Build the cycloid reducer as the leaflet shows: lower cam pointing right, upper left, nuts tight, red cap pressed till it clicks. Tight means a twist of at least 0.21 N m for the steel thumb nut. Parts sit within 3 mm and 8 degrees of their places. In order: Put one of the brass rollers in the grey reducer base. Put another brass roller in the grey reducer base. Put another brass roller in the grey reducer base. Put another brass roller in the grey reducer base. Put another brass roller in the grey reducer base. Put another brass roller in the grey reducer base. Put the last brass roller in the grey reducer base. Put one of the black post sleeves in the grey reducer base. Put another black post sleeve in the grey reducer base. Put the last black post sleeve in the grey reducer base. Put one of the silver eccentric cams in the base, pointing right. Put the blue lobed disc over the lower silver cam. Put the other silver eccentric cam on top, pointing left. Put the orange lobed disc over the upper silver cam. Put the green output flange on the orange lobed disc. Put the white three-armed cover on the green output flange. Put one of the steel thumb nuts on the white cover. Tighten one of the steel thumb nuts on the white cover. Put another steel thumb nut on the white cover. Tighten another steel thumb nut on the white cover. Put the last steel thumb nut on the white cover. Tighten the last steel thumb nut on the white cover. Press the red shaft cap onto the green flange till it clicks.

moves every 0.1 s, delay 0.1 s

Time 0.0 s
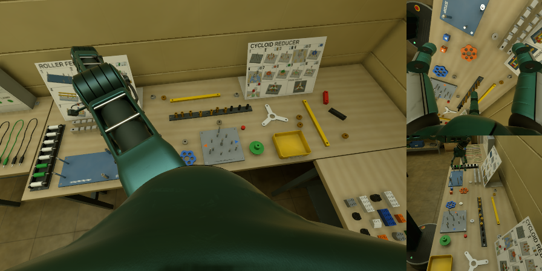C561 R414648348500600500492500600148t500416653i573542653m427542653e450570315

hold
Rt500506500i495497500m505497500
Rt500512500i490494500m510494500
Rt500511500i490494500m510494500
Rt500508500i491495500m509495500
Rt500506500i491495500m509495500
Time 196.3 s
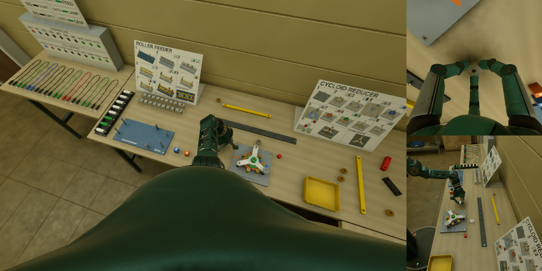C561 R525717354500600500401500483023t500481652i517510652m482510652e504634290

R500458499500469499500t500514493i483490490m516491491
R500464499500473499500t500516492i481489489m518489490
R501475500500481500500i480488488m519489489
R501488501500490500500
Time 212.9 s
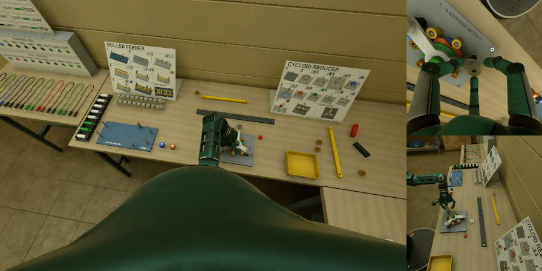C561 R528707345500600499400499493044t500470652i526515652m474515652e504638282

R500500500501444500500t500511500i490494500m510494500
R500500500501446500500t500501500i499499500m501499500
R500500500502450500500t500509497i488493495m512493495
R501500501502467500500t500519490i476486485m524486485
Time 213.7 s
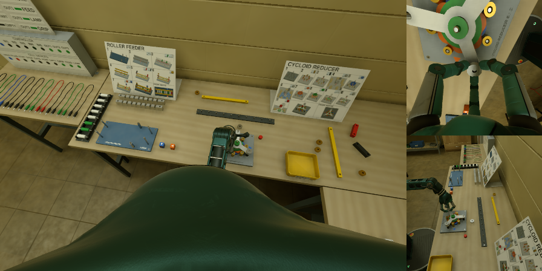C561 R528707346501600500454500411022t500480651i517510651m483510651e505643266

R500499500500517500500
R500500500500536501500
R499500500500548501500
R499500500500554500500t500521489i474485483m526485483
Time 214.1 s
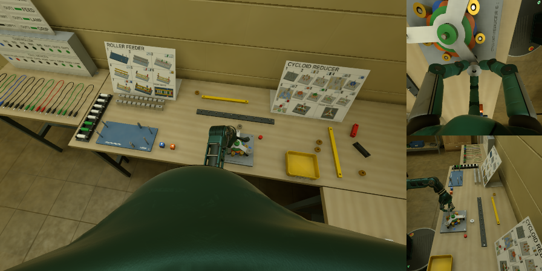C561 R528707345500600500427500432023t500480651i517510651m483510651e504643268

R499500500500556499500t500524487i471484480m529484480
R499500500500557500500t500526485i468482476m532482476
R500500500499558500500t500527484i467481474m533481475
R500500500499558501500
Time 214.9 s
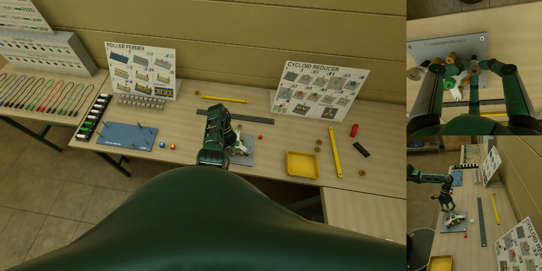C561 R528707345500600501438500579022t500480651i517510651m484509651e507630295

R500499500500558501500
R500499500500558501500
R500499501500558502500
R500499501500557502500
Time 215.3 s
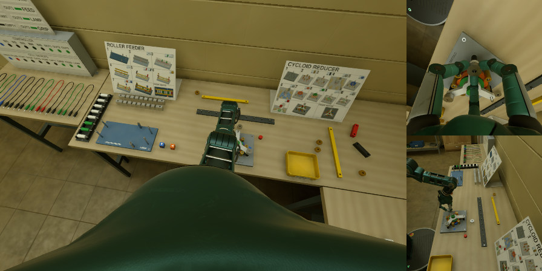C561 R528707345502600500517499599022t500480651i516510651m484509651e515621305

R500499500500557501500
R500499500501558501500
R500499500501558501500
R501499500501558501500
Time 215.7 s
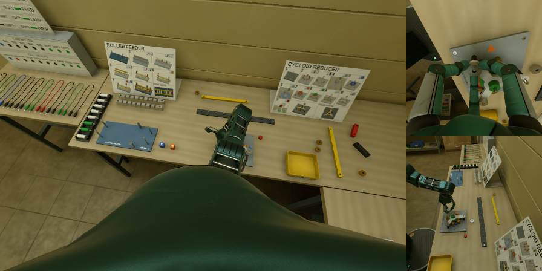C561 R528707345501600499585499553022t500480651i517510651m484509651e520624299

R501499500501558501500
R500499500502558500500
R500499500502558500500
R500499500502557500500
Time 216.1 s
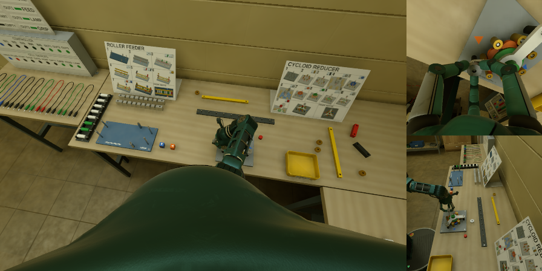C561 R528707345501600499596498473022t500480651i517510651m484509651e518635284

R501499500501558500500
R500499500501558500500
R500499500502556500500t500514493i481490489m518490489
R500498499502553500500t500499500i499500500m501500500
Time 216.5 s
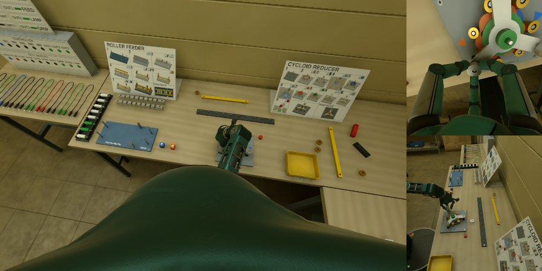C561 R528707345500600498545498411022t500480651i517510651m484509651e512641271

R500498500502539499500i501500500m499500500
R500499500501502499500t500499500i501501500m499500500
R500500500500468500500t500499499i501501499m499500499
R500500500500450500500t500498499i502501499m499501499
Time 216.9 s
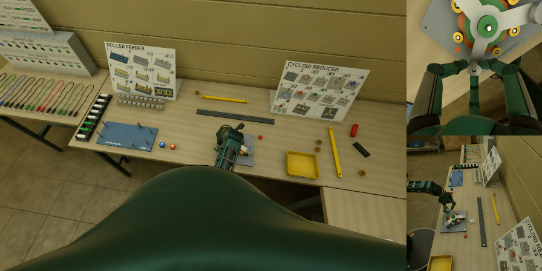C561 R528707345500600499517499401027t500477652i519511652m481511652e508643266

R501500501501444500500t500493500i506504500m493504500
R501500501501442501500t500494501i506504501m493504501
R500499501500442501500
R499499501499443500500i503502501
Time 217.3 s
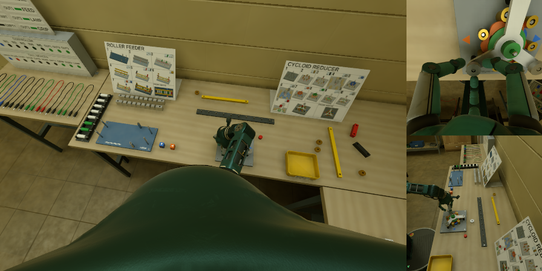C561 R528707345501600500583500445040t500471652i524514652m476514652e514640275

R499500500499443500500t500499501
R500500500499443501500
R500499500499443501500
R500499501499443500500
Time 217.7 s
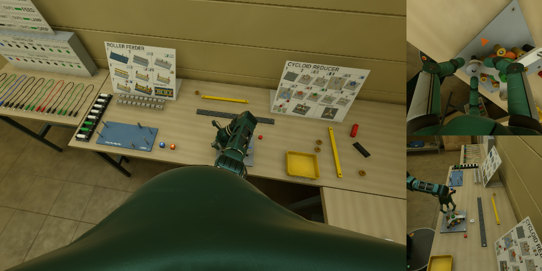C561 R528707345500600500597500524043t500470653i526515652m474515652e520631290

R499499500499443500500
R499499500500443500500
R499499500500443500500
R499500500499443499500
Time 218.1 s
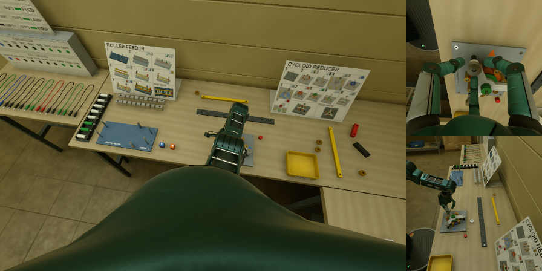C561 R528707345500600501547500588043t500470653i526515652m474515652e519621303

R499500500500443499500
R499500501500443499500
R499500500500443499500
R499500500500443499500
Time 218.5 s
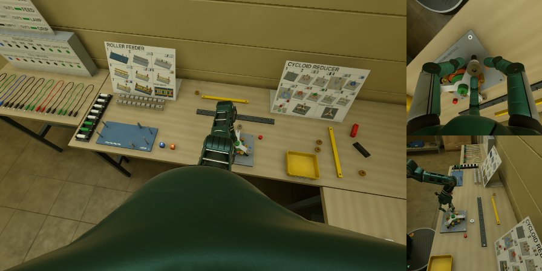C561 R528707346500600500466500594043t500470653i526515652m474515652e512623303

R499501499500443500500
R500500499500443500500
R500500499500443499500
R500500499501443499500
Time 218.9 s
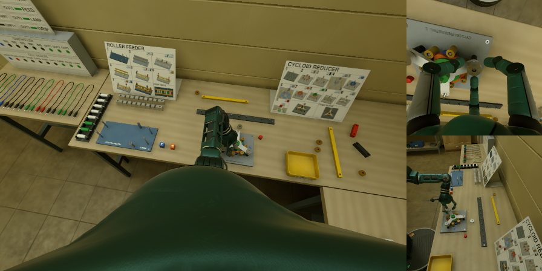C561 R528707346500600499407500538043t500470653i526515652m474515652e506633291

R499501500501443500500t500503500i498499500m501500501
R500501499501443500500t500508500i494496500m506497501
R500500499501443500500t500512500i490494500m510494500
R500500500501446500500t500504499i496498499m504497499
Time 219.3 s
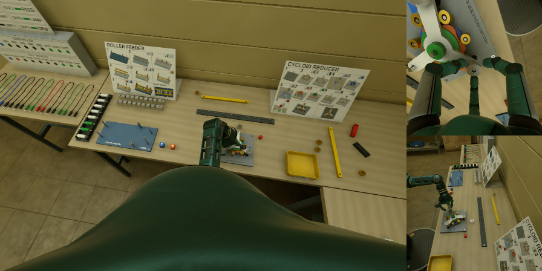C561 R528707345500600499410500457035t500475653i523513652m477513653e504641275

R500500500501449500500t500512494i485491492m516491492
R500500500501463500500t500521488i476486484m524486484
R500500501501482500500t500527485i471483479m530482478
Rt500528484i470482478m532481476
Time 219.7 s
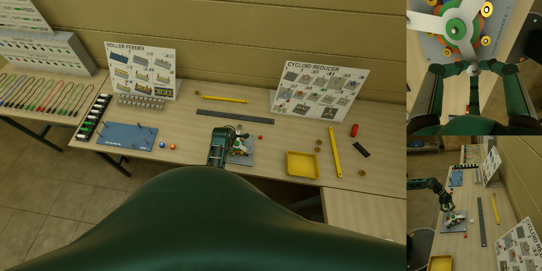C561 R528707345501600500452500412023t500480651i516509650m483510651e505643266

Ri469482477
Rm533481475
R499499500500513501500
R499499500500532501500
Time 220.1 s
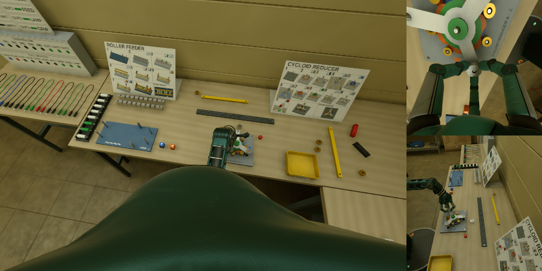C561 R528707345501600500452500412022t500481651i516509650m483510651e505643266

R498499500500547500500
R498499500500554500500
R498499501500557500500
R499499501500558500500
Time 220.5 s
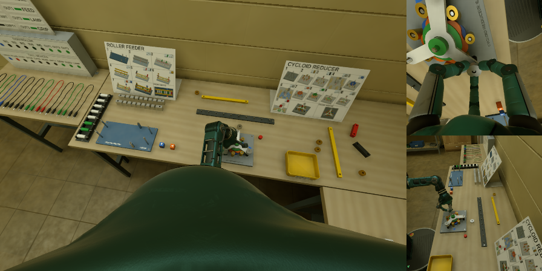C561 R528707345500600500408500461022t500481651i516509650m483510651e504642272

R499499501500558500500
R499499501499558500500
R499499502499558500500
R500499502499558500500
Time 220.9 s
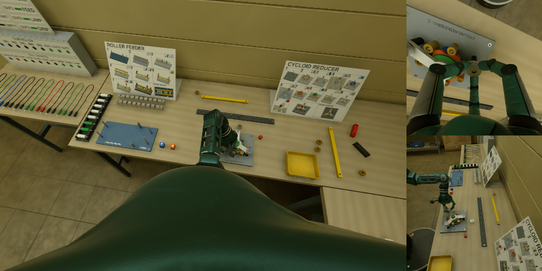C561 R528707345500600501410500543022t500481651i516509650m483510651e505636287

R500499502499558500500
R500499502499558500500
R501498501500558500500
R501498501500558501500
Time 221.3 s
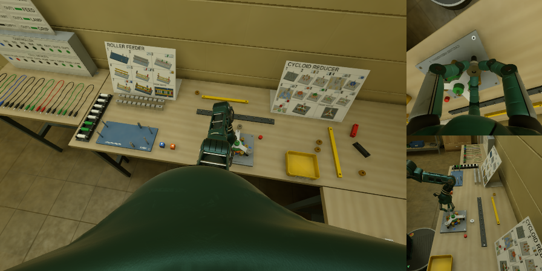C561 R528707346501600500471500596021t500481651i515509650m483510651e510625302

R501498501500558501500
R501498501500559501500
R502498500500559501500
R502498500500558501500
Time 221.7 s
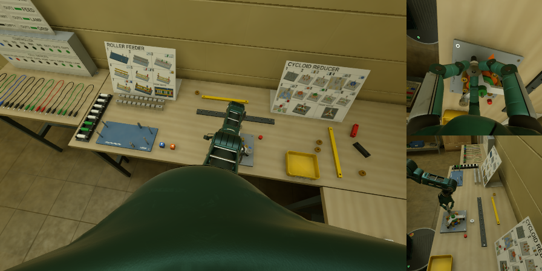C561 R528707345501600500552499585021t500481651i515509650m482510651e518620304

R502498500500558500500i470483478m533480475
R502498499500558500500m533480475
R501498499501558501500m533480475
R501498499501558501500m532480475
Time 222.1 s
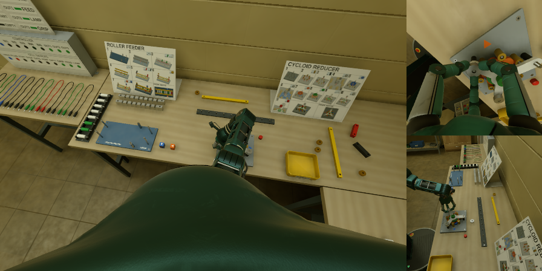C561 R528707345501600500598499519022t500481651i515509650m482510651e520629293

R501498499501558501500m533479475
R501498498500557500500m533479475
R500498498500558500500m533479475
R500498498501558500500m533479474
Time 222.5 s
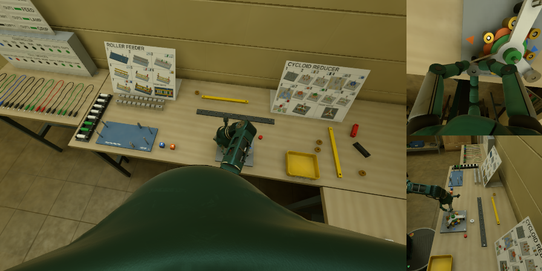C561 R528707345501600499580499440021t500481651i515509650m482510651e515638278

R500498498501557500500t500517492i481489489m521486487
R499498498501554500500t500503499i496498499m504497499
R499498499501545500500t500499500i501500500m499500500
R499499499501510500500t500499500
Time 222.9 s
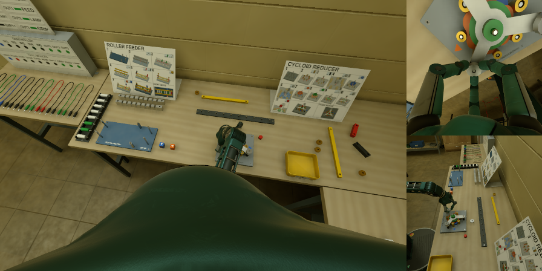C561 R528707345500600499513499401024t500479652i517510651m482511652e509643267

R499499499500474499500t500499499i501500499m499501499
R499500499500454499500t500498499i501501499m498501499
R500500500500447500500t500494499i506503500m494504500
R501500501500444501500t500492501i508505501m494503501
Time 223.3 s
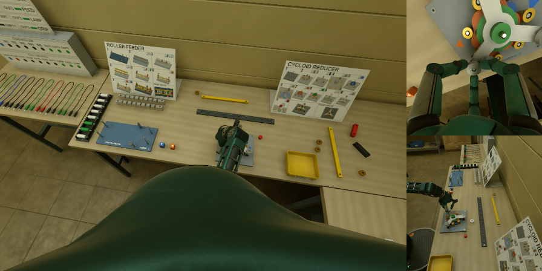C561 R528707345501600500548499412029t500477651i519511651m480512651e510642269

R501500501500444500500t500495501i508504501
R500500501500444500500t500498501i504502501
R500500501499444500500
R500499501499444500500i500500501
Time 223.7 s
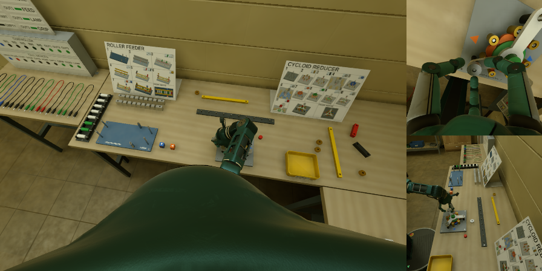C561 R528707345501600501597499476043t500470652i527515652m475515652e517637280

R500499500499445500500
R500499500499445500500
R500500500499444500500
R500500500499444500500
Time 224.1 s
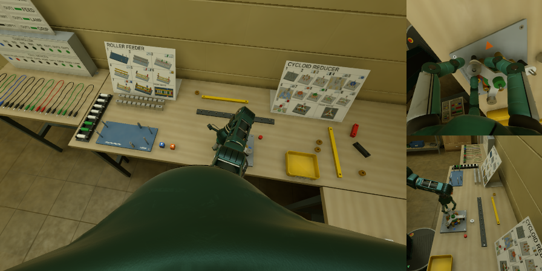C561 R528707345500600501584499554043t500470652i527515653m475515652e520627295

R499499500499444500500
R499499501500444499500
R499500500500444499500
R499500500500445500500
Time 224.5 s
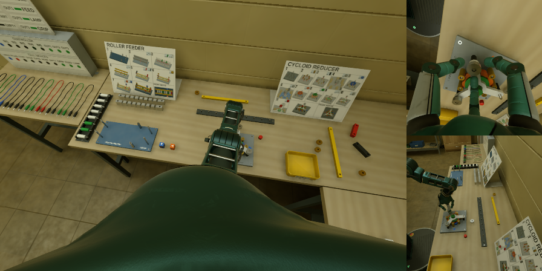C561 R528707345500600500518500598043t500470652i527515653m475515652e517619305

R500500500500445500500
R500500500500444499500
R499500500500444499500
R499500500500444499500
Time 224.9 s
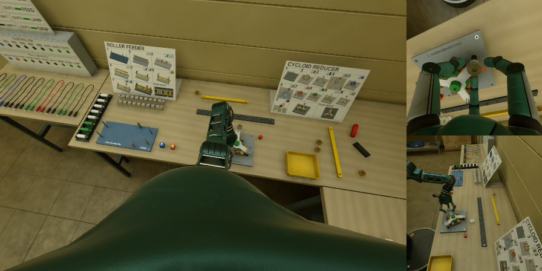C561 R528707346500600500441500580043t500470652i527515653m475515652e509626300

R500501499501445499500
R500501499501445500500
R499500499500444500500t500501500i499499500
R500500500500444500500t500505500i496497500m503498500
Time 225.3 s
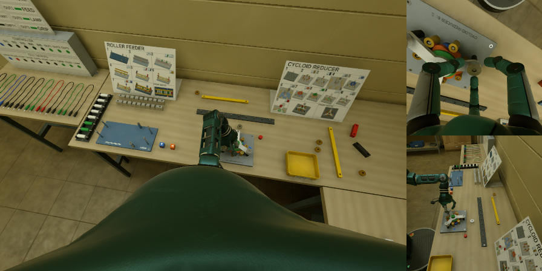C561 R528707346500600500401500512043t500470652i526515653m475515652e505636285

R500500499501444500500
R500500499501445500500t500505500i495497500m504498500
R500500500501446500500t500505500i495497500m504498500
R500500501501460500500t500505500i495497500
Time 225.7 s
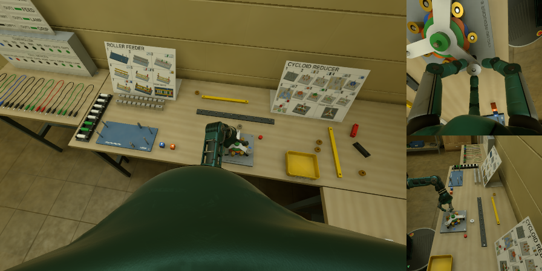C561 R528707345500600499423499436033t500476652i522512653m478513652e504642271

R501500500502482500500t500505500i495497500m504498500
Rt500499500i495497500m504498500
Rt500499500i500500499
Rt500509496i491495495m508495496
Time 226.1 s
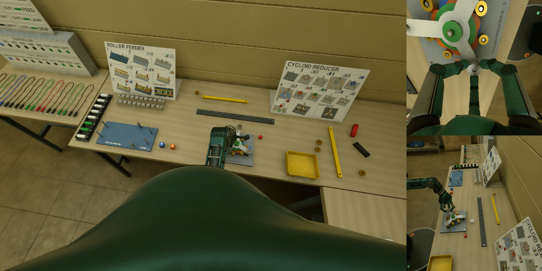C561 R528707345501600500442501419027t500478653i518510653m481511653e504643267

R499501500499513500500t500521490i476486485m522487486
R499501500499534501500t500528485i468481477m530482478
R499500500500549501500t500523488i472484481m526485482
R499500500500554500500t500525486i469482478m529483479
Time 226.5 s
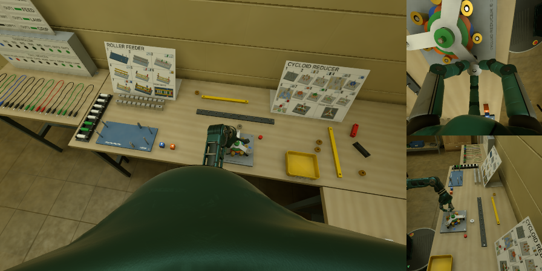C561 R528707345500600500420500441022t500481652i516509652m483510651e504643269

R498500500500554499500t500528484i466481474m533481476
R499500501500554500500t500529483i465480473m534481474
R499500501500554500500
R499499502499554500500i466481473
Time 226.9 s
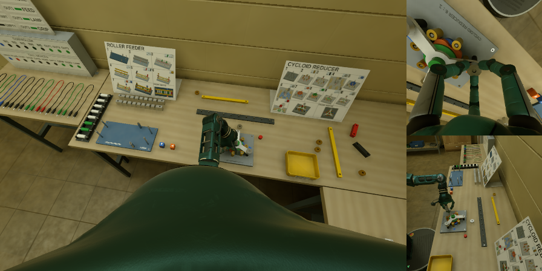C561 R528707345500600501401500514021t500481652i516509652m482510651e504638281

R499499502499554501500i466481473
R500499502500554501500
R500499502500554500500
R500499502499554500500
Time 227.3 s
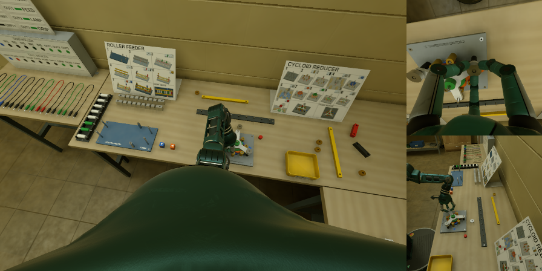C561 R528707345500600501439500580021t500481652i515509651m482510651e507630296

R501499502500554501500
R501499502500555501500
R501499501500555500500
R502499501500554500500i466482473
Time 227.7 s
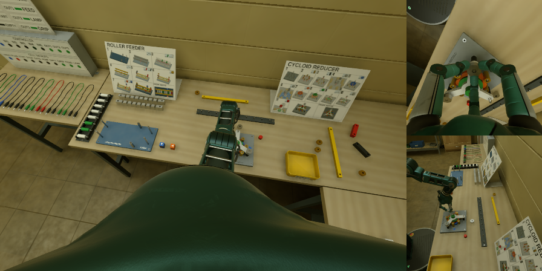C561 R528707345501600500513500599021t500481652i515509651m482510651e515621305

R502499501500554501500i466482473m534481474
R502499500500554501500i466482473m535481473
R502499500501554501500i466482473
R502499500501554500500i465482473m534481474
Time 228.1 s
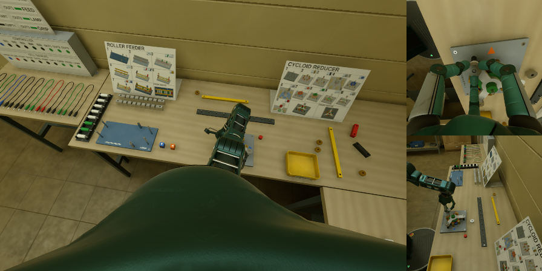C561 R528707345501600500579500562021t500481652i515509651m482510651e520623301

R502499499500554500500i465482473m534481474
R502499499500555501500i466483473m534481474
R501499498501555501500i466483473m534481474
R501499497501555500500i466483474m535481474
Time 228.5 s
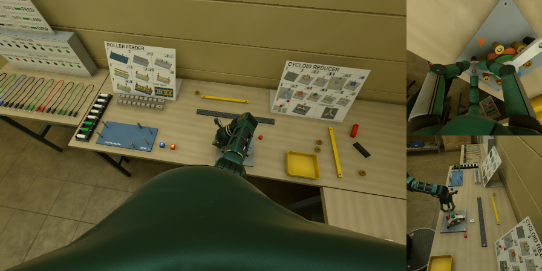C561 R528707346500600499599500489021t500482652i515508651m482511651e519633287

R500499497500555500500i466484474
R500499497500555500500i466484474
R499499496501555500500i466484474m536480473
R498499498502556500500t499530482i467485475m535481473
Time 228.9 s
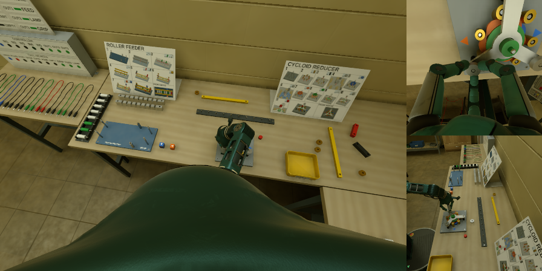C561 R528707345500600499564499423022t500480652i515509651m483510652e513640274

R501499501501542500500i464483473m532482475
R501500500501521500500i462482471m531483476
Rt499527484i463482472m534481475
Ri464483472m535481474
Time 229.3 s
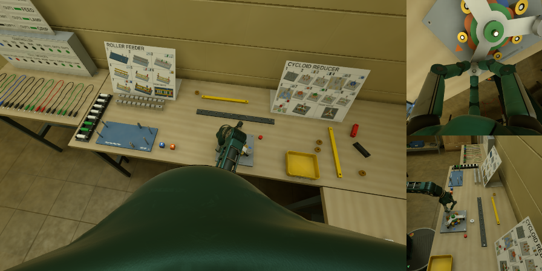C561 R528707346500600500522500403021t500483651i515509652m481511651e508643267

R498500498500502500500i465484473m536481474
R498500498499511500500t499527484i465484473m536481474
R498500498499525501500t499527484i464484473m536481474
R498500499500525501500t499527484i464485473m536481474
